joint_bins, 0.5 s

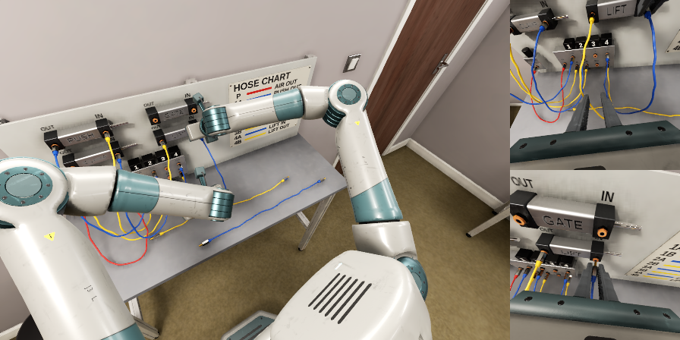R joints 118 22 -110 98 -111 67 -96, 770 -78 285, 70 -1 -71, -1 -100 0, 14. L joints 122 12 -117 128 -114 82 -54, 584 50 195, 69 14 -71, 15 -99 -5, 27. Torso joints 681. Base. Camera 111 124 868, 54 -38 -75, -52 -85 6

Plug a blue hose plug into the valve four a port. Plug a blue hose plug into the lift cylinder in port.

126 127 128 123 128 126 125 0 128 128 128 128 128 128 128 55 128 128 128 128
